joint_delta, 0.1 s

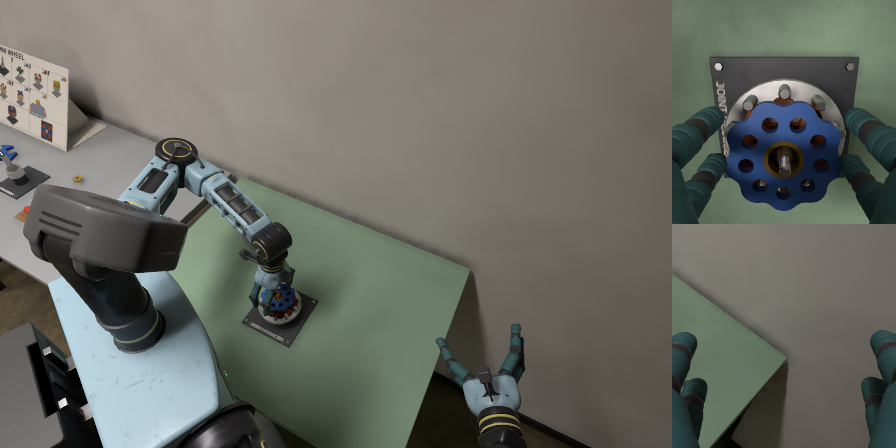R joints 11 27 25 114 87 -78 24, 518 -277 314, 66 72 -20, 72 -55 42, 112, tips 19 -66 131, 19 66 131, -19 66 131, -19 -66 131. L joints 84 53 -103 131 -103 85 104, 330 168 90, -4 9 -100, 91 42 0, 80, tips 19 48 131, 19 -48 132, -19 -50 131, -19 50 131. Torso joints 730. Base. Camera 98 -367 997, 42 52 -75, 80 -60 3

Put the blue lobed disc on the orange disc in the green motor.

Rt500500500i500500500m500500500r500500500 L499466495476507526514501t500500500i500500500m500518500r500482500 B500500500
